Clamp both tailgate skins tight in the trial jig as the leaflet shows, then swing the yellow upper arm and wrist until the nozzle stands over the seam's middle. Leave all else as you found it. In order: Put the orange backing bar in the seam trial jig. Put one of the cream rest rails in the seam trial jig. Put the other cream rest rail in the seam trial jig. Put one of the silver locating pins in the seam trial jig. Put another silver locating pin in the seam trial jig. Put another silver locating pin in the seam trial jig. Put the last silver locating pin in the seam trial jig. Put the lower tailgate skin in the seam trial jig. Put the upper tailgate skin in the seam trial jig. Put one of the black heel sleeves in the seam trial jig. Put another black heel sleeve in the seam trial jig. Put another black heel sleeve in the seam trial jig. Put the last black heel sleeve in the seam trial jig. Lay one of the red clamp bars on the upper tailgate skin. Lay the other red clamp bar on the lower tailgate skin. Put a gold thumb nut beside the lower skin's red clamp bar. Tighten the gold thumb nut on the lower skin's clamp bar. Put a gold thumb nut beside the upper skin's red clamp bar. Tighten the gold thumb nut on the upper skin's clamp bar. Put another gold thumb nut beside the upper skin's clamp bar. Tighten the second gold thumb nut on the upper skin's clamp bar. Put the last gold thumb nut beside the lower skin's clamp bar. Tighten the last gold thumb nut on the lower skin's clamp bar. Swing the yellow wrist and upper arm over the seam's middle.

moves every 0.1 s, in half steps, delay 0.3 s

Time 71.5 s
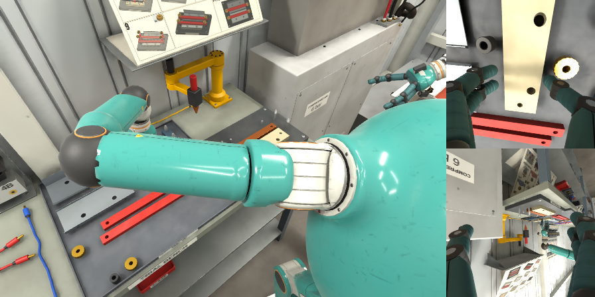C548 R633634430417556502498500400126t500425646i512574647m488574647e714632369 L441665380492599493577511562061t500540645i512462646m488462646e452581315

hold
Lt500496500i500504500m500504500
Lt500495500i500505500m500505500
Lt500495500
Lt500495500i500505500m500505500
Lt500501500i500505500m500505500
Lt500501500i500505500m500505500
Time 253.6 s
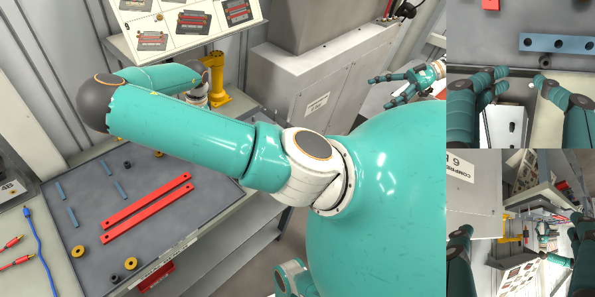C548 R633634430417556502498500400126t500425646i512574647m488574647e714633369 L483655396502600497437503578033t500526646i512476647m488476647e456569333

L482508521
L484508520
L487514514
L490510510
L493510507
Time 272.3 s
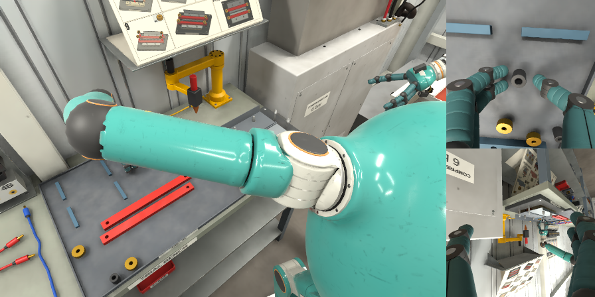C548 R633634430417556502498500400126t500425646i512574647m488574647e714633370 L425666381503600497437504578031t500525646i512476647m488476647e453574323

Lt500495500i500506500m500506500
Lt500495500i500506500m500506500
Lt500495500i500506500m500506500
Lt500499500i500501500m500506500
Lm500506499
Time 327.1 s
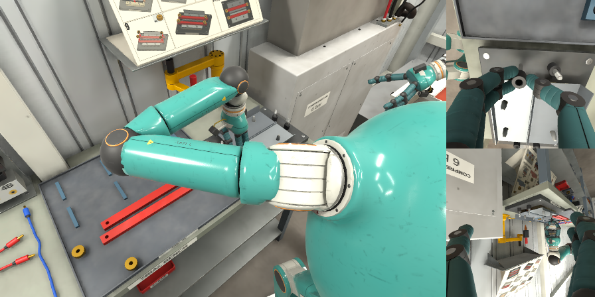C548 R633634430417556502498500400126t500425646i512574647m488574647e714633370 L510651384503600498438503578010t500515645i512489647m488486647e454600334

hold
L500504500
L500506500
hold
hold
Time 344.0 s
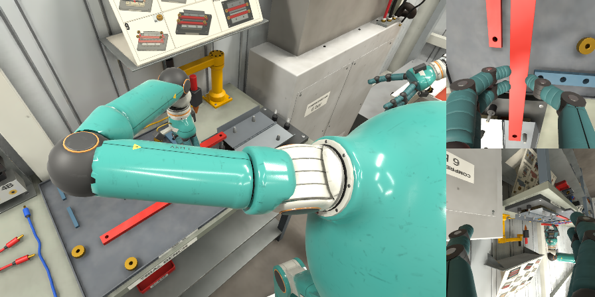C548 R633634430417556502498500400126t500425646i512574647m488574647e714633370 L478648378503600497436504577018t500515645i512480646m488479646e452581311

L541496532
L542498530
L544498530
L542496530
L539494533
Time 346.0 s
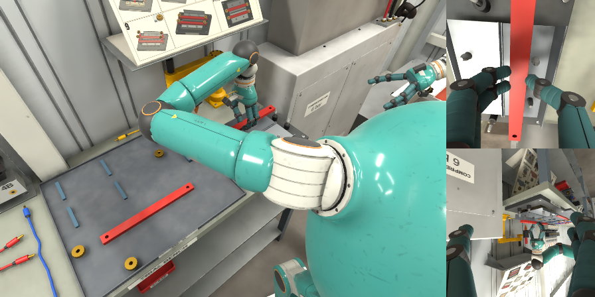C548 R633634431417556502498500400126t500425646i512574647m488574647e714633370 L520648412503600497437504577018t500515645i512480646m488480646e467602361

L515500509
L511500506
L508498503
L504498503
L502498502
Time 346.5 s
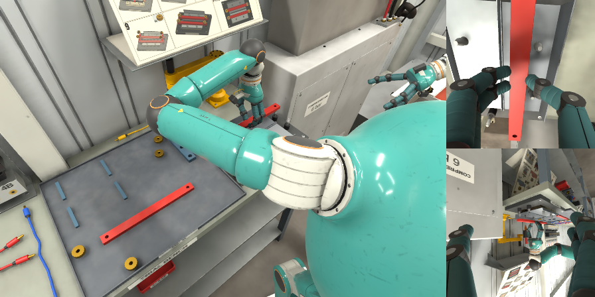C548 R633634430417556502498500400126t500425646i512574647m488574647e714633370 L524650415503600497437504577018t500515645i512480646m488479646e470603365

L502498500
L502498500
hold
hold
hold
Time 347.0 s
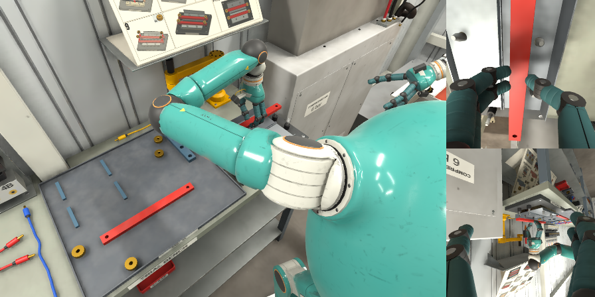C548 R633634430417556502498500400126t500425646i512574647m488574647e714633370 L525650416503600497437504577018t500515645i512480646m488479646e471603365

Lt500479490i500519492
L500498500498500500500
L500500498
L500500498498500502500
hold
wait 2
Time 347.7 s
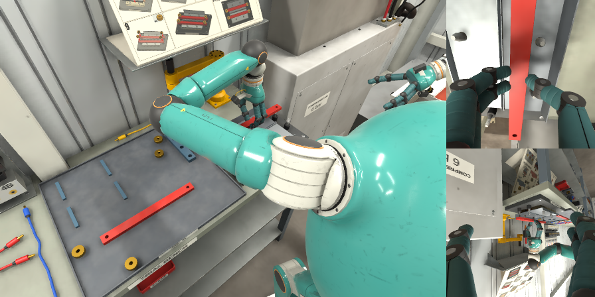C548 R633634430417556502498500400126t500425646i512574647m488574647e714633370 L525651416502600496437505577018t500515645i512480646m488480646e471603366

L502496498500498500500
L502498498
hold
L500498500
L500498500
hold
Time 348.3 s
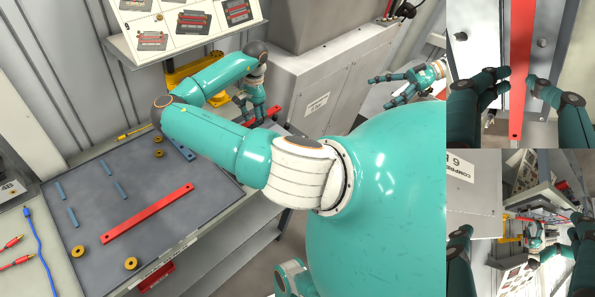C548 R633634430417556502498500400126t500425646i512574647m488574647e714633370 L525651415502600496436505577018t500515645i512480646m488480646e471604366

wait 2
L500498500
L500500498
L500500498
L500500498
L502500500
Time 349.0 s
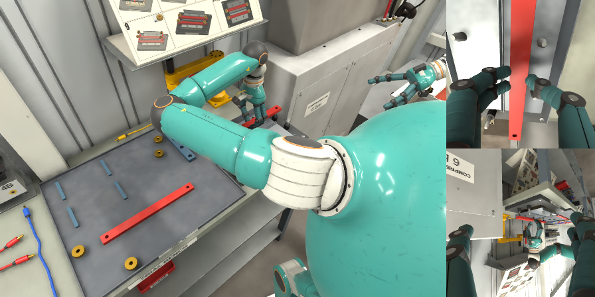C548 R633634430417556502498500400126t500425646i512574647m488574647e714633370 L525652416502600496436505577018t500515645i512480646m488480646e471604366

L502502500
L500502500
L498502500
hold
L500500500
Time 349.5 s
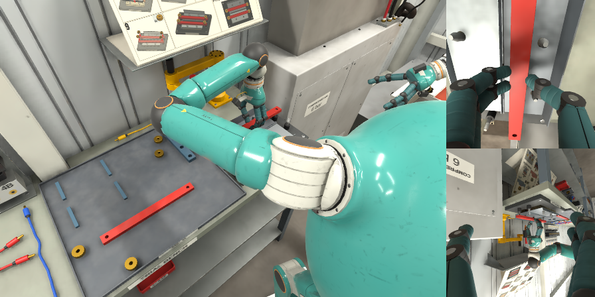C548 R633634430417556502498500400126t500425646i512574647m488574647e714633370 L526653415502600496436505577018t500515645i512480646m488480646e471605366

hold
hold
hold
L500498500
L500502500
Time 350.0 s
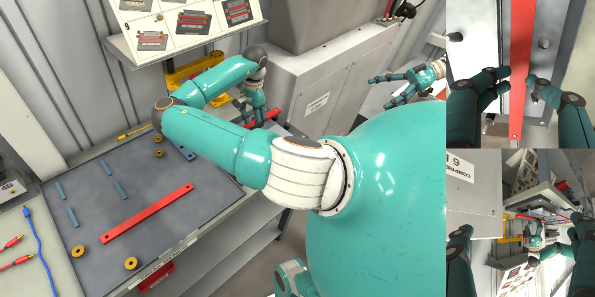C548 R633634430417556502498500400126t500425646i512574647m488574647e714633370 L525654415502600496436505577018t500515645i512480646m488480646e471605366

L500504500
L500504500
L500502500
L500500498
L500500498
L500502500
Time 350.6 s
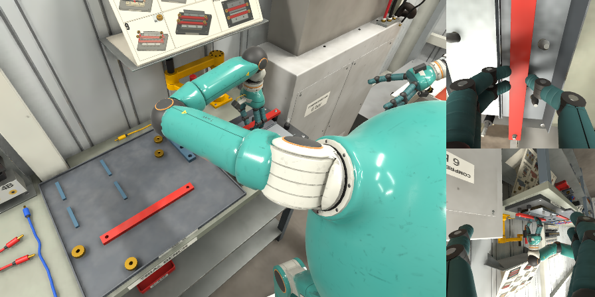C548 R633634430417556502498500400126t500425646i512574647m488574647e714633370 L525656415502600495436505577018t500515645i512480646m488480646e471606365

hold
hold
hold
L500500500t500489496i500510497m500509497
Lt500501500i500501500m500501500
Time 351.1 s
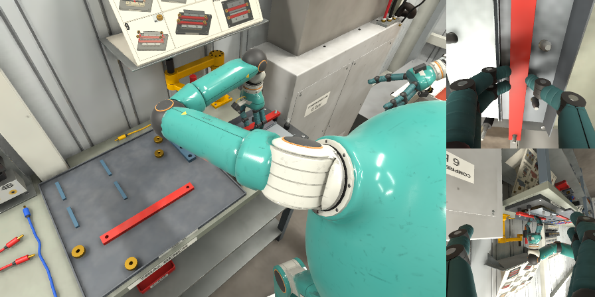C548 R633634430417556502498500400126t500425646i512574647m488574647e714633370 L525657415502600496436505577018t500515645i512480646m488480646e471606365

Lt500501500i500498500m500498500
Lt500502500i500497500m500497500
Lt500503500i500496500m500496500
Lt500503499
Li500500499m500499500
Lt500505500i500501500m500501500
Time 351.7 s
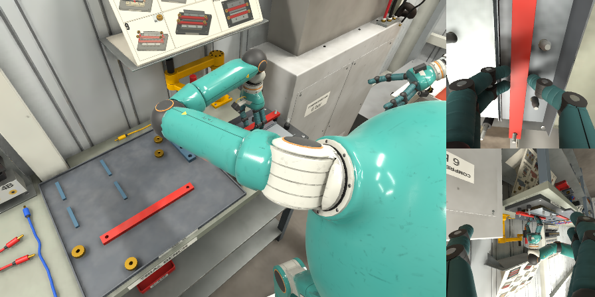C548 R633634430417556502498500400126t500425646i512574647m488574647e714633370 L525657415502600496436505577024t500518646i512477646m488477646e471606365

Li500501500m500501500
Li500500501
Lt500502500
hold
hold
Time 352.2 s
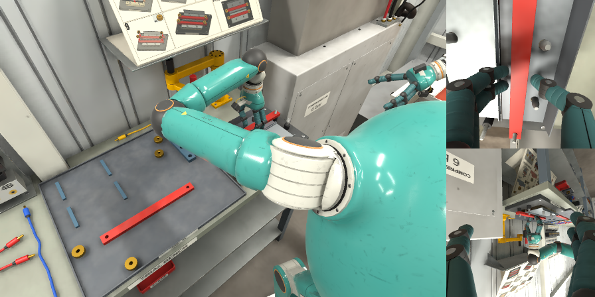C548 R633634430417556502498500400126t500425646i512574647m488574647e714633370 L525657415502600496436505577030t500524645i512477646m488476647e471606365

L500496500
L500492500
L500486500
L496482499
L492480497
L490482490
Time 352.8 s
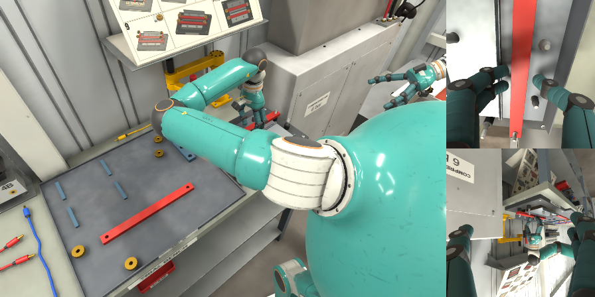C548 R633634430417556502498500400126t500425646i512574647m488574647e714633370 L525655415502600496436505577031t500525645i512476647m488476647e471606365

L481484478
L471488471502502500500
L461488465
L456490460502504500500
L454492460
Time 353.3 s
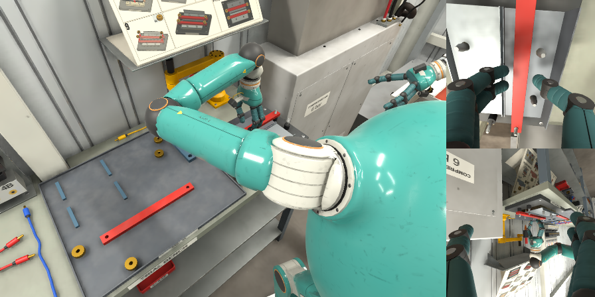C548 R633634430417556502498500400126t500425646i512574647m488574647e714633370 L521651411502600497436504577031t500525645i512476647m488476647e467603361

L453494457
L453498457500502500500
L451500455
L449502455
L445504454500500500500
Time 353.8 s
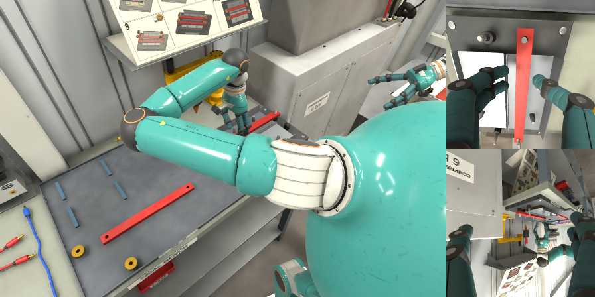C548 R633634430417556502498500400126t500425646i512574647m488574647e714633370 L508649400502600498438503578031t500525645i512476647m488476647e458598345

L445502454
L447502454
L449500457
L449500457
L449500455
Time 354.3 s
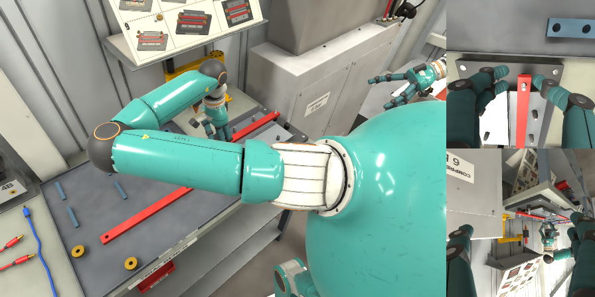C548 R633634430417556502498500400126t500425646i512574647m488574647e714633370 L494650387502600498438502579031t500525645i512476647m488476647e452589325

L452502451
L454506451
L454512451
L454516449
L456516448
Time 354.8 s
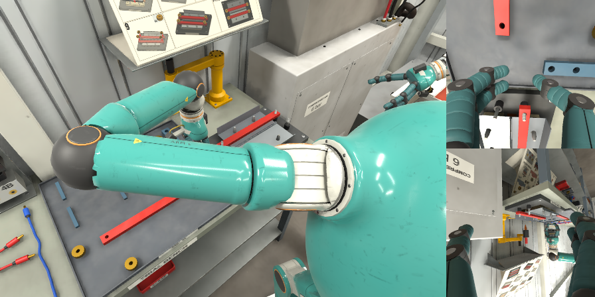C548 R633634430417556502498500400126t500425646i512574647m488574647e714633370 L481650374502600498438502579031t500525645i512476647m488476647e454573308

L458516448
L458516450
L456516450e523464475
L456514450
L458514452
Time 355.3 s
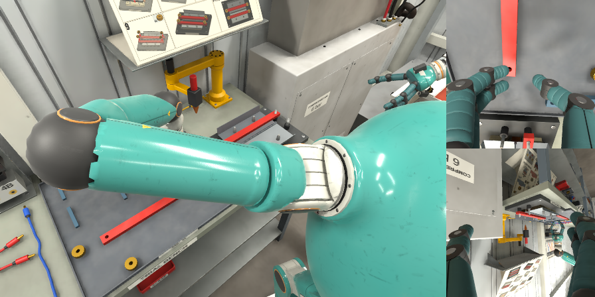C548 R633634430417556502498500400126t500425646i512574647m488574647e714633370 L468655358502600498438503579031t500525645i512476647m488476647e461556298

L458516452
L461516457
L466516464
L475514471
L481512478
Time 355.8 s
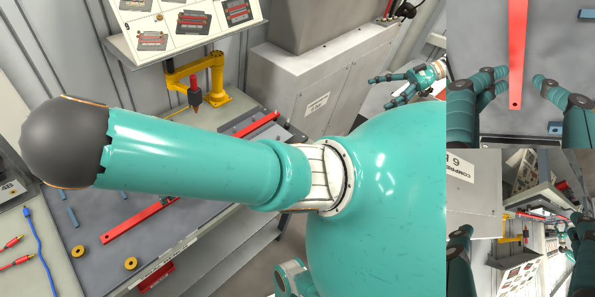C548 R633634430417556502498500400126t500425646i512574647m488574647e714633370 L458659347502600498438503579031t500525645i512476647m488476647e466550294

L488510486
L492510490
L493508493
L495506493
L497504495
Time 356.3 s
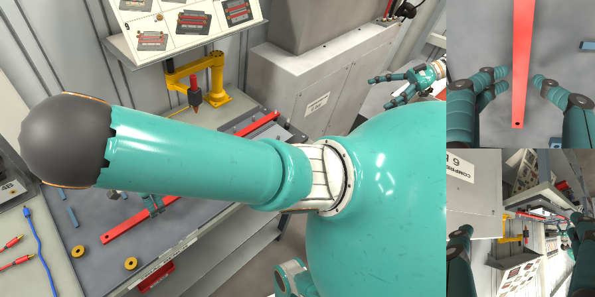C548 R633634430417556502498500400126t500425646i512574647m488574647e714633370 L453662341502600498438503579031t500525645i512476647m488476647e466549293

L496502497
L498502498
hold
hold
hold
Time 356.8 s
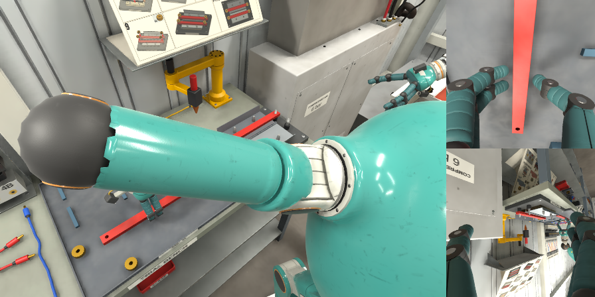C548 R633634430417556502498500400126t500425646i512574647m488574647e714633370 L452664340502600498438503579031t500525645i512476647m488476647e466549293

L502502500
L502504500
L500506500
L498508500
L500508500
L500508502
L500506502
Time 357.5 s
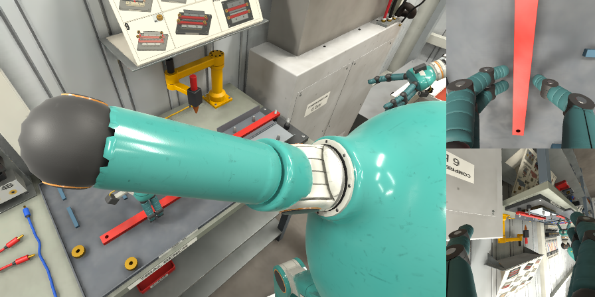C548 R633634430417556502498500400126t500425646i512574647m488574647e714633370 L452665340502600498438503579031t500525645i512476647m488476647e465550294

L498506502
L500506500
hold
L502502500
hold
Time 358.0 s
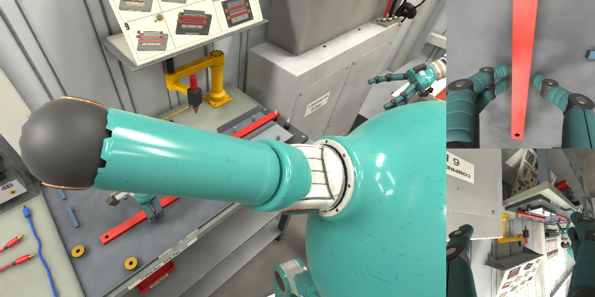C548 R633634430417556502498500400126t500425646i512574647m488574647e714633370 L452667340502600498438502579031t500525645i512476647m488476647e464551295

hold
Lt500497500i500505500m500504500
Lt500496500m500505500
Lt500496500i500505500m500505500
Lt500496500i500505500m500505500
Lt500496500i500501500m500505500
Lt500496501m500501500
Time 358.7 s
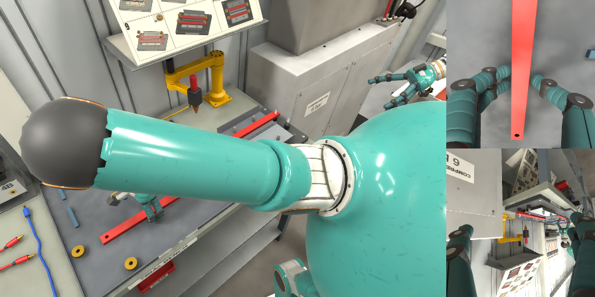C548 R633634430417556502498500400126t500425646i512574647m488574647e714633370 L452667340501600498438502579024t500522645i512481647m488480647e464551295

Lt500497499i500504499m500503499
Lt500489495i500512496m500510496
Lt500481491i500519493m500517493
Lt500478490i500520492m500519493
hold
hold
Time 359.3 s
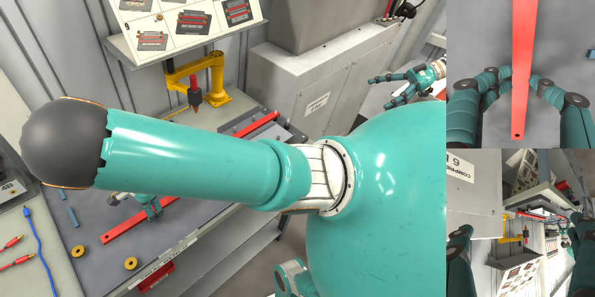C548 R633634430417556502498500400126t500425646i512574647m488574647e714633370 L452667340502600498438503579018t500519645i512483647m488483646e464552295

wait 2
L500498500
hold
L498498500
L498496502
L498494500
L500492500
L500488500
L500486500
L500488498
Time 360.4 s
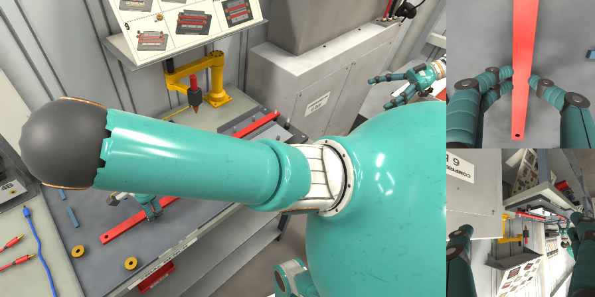C548 R633634430417556502498500400126t500425646i512574647m488574647e714633370 L452667340502600498438503579018t500519645i512483647m488483646e464551294

L502490500
L502488500
hold
hold
hold
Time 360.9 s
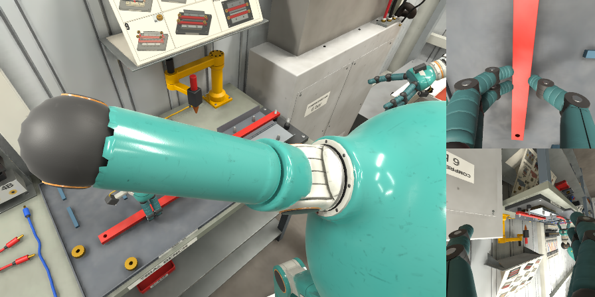C548 R633634430417556502498500400126t500425646i512574647m488574647e714633370 L452664340502600498438503579018t500519645i512483647m488483646e466550294

L500494500
L500492500
L500488502
L500486502
L500484502
L500482502
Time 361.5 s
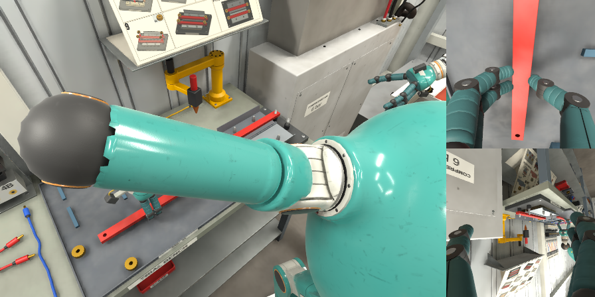C548 R633634430417556502498500400126t500425646i512574647m488574647e714633370 L452663340502600498438503579018t500519645i512483647m488483646e466549293

L501478504
L503478505
L505480507
L508482512
L509480518
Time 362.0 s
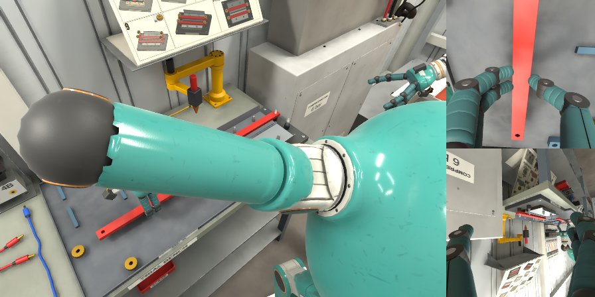C548 R633634430417556502498500400126t500425646i512574647m488574647e714633370 L452659341502600498438503579018t500519645i512483647m488483646e468547292

L511478518
L511476518
L511474516
L511476518
L513482520
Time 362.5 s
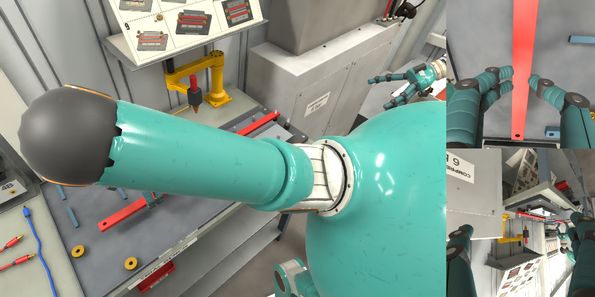C548 R633634430417556502498500400126t500425646i512574647m488574647e714633370 L454654345502600498438503579018t500519645i512483647m488483646e468546292

L519488522e492512501
L523490522
L526492525
L528492525500498498500
L526492525
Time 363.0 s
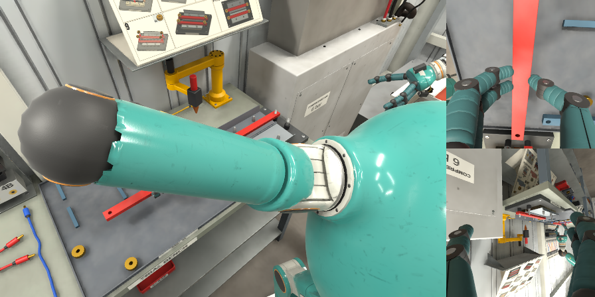C548 R633634430417556502498500400126t500425646i512574647m488574647e714633370 L458650351502600498438503579018t500519645i512483647m488483646e467548292

L526492527
L527492529
L529492531
L529492529
L529490529
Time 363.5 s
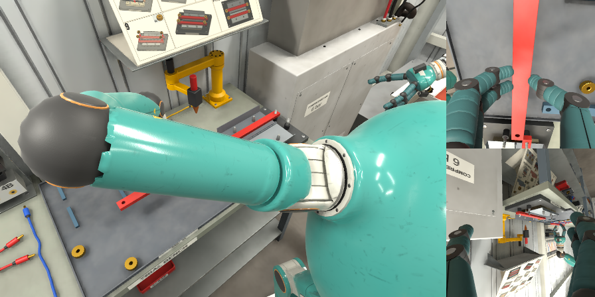C548 R633634430417556502498500400126t500425646i512574647m488574647e714633370 L466649358502600498437503578018t500519645i512483647m488483646e464552295

L533490532500498500500
L537494533
L539496531
L541498532
L541496532
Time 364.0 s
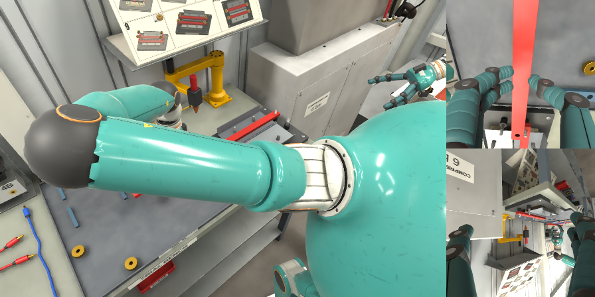C548 R633634430417556502498500400126t500425646i512574647m488574647e714633370 L473648366502600498437503577018t500519645i512483647m488483646e458561300

L540494529
L542494530
L543496532
L543498532
L539498531
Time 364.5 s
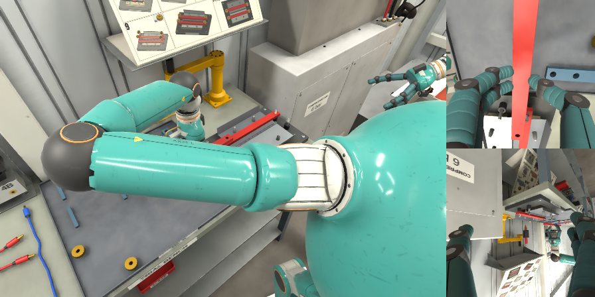C548 R633634430417556502498500400126t500425646i512574647m488574647e714633370 L484648374502600498437503577018t500519645i512483647m488483646e453575309

L540498529
L540500527
L541498523
L541496521
L541496521
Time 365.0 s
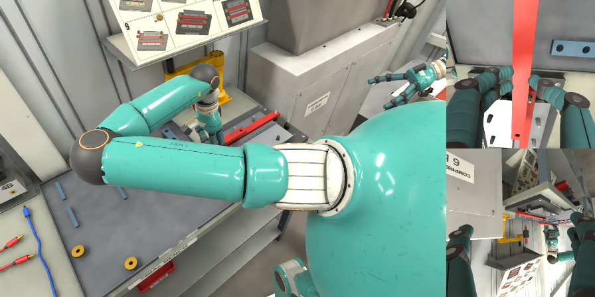C548 R633634430417556502498500400126t500425646i512574647m488574647e714633370 L495648383502600498437503577018t500519645i512483647m488483646e452589323

L543498522
L543498520
L546498518
L544496518
L540496517
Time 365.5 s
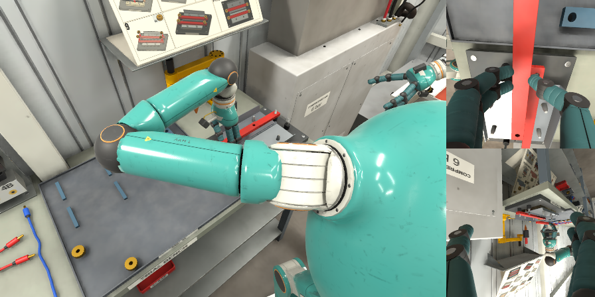C548 R633634430417556502498500400126t500425646i512574647m488574647e714633370 L507648390502600498437503577018t500519645i512483647m488483646e455598337

L539496519
L542496517
L544496516e523508545
L546494516e525506545
L542494517e525504541
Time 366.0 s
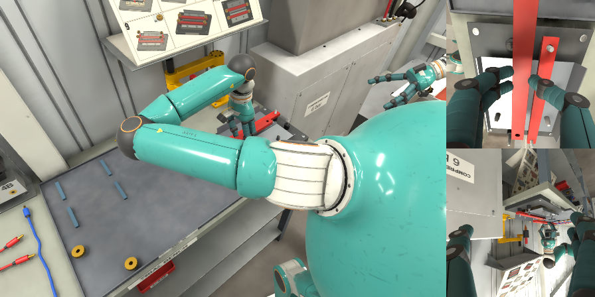C548 R633634430417556502498500400126t500425646i512574647m488574647e714633370 L517648394502600498437503577018t500519645i512483647m488483646e460603349

L535496518e522494536
L530498515e517488531
L526498513e516490525
L523498510e515494521
L519500509e511500516
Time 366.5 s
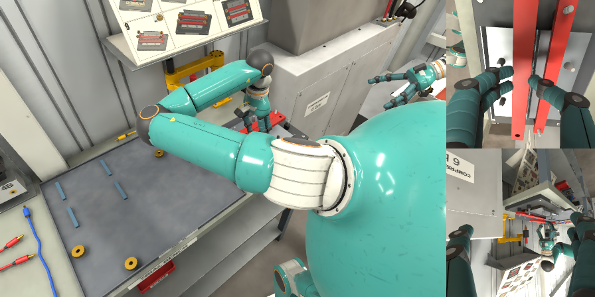C548 R633634430417556502498500400126t500425646i512574647m488574647e714633370 L528648399502600498437503577018t500519645i512483647m488483646e466603360

L515504507e512506514
L513500508e512502512
L511500508e510502510
L509500506e507502507
L506500503e503502505
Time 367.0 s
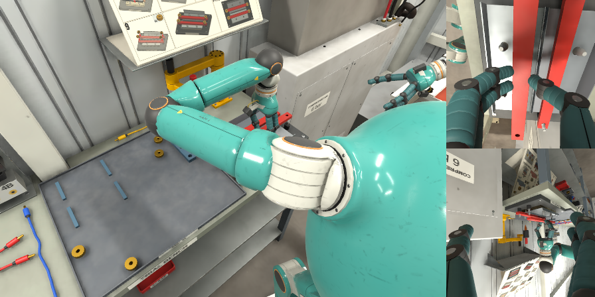C548 R633634430417556502498500400126t500425646i512574647m488574647e714633370 L534649402502600498437503577018t500519645i512483647m488483646e470603364

L502498502e502500502
L500498500e500498502
Le500498500
hold
hold
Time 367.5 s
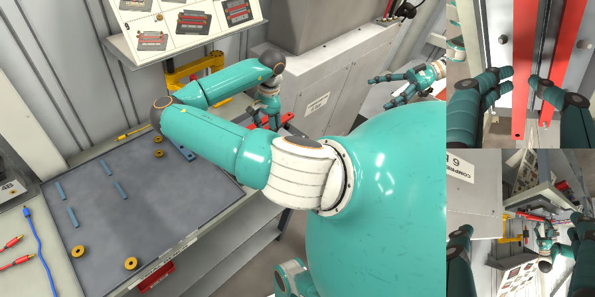C548 R633634430417556502498500400126t500425646i512574647m488574647e714633370 L535650403502600498437503577018t500519645i512483647m488483646e471604365

hold
hold
L502496500
L502498500
L502498500498502502500
L502498500
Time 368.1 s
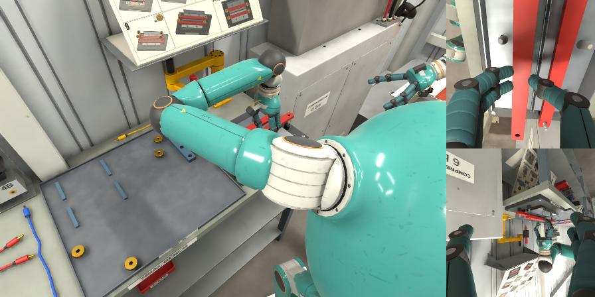C548 R633634430417556502498500400126t500425646i512574647m488574647e714633370 L535650403503600498437503577018t500519645i512483647m488483646e471604365

hold
Li500518493m500518492
hold
hold
L502496500
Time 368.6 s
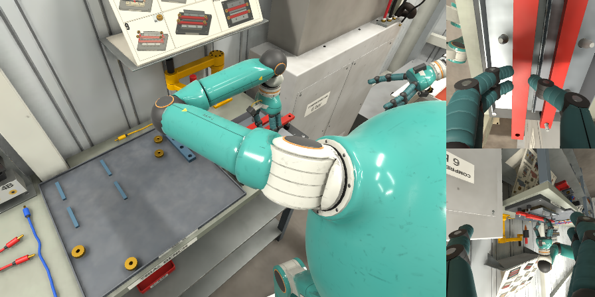C548 R633634430417556502498500400126t500425646i512574647m488574647e714633370 L536651403502600497438504578018t500519645i512483647m488483646e472604366

L502498500
L502498500500498500500
L502498500
hold
hold
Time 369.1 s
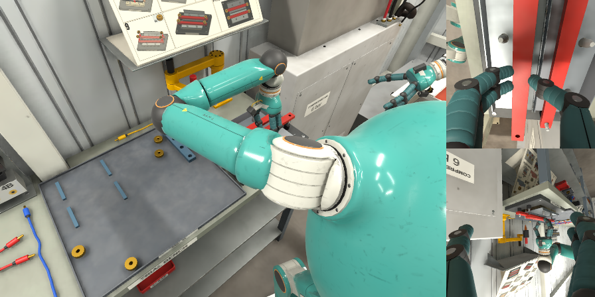C548 R633634430417556502498500400126t500425646i512574647m488574647e714633370 L536651403502600497437504578018t500519645i512483647m488484646e472604366

hold
L498496498
L498498498
L498498500
L498498500
L500498500
L500500498
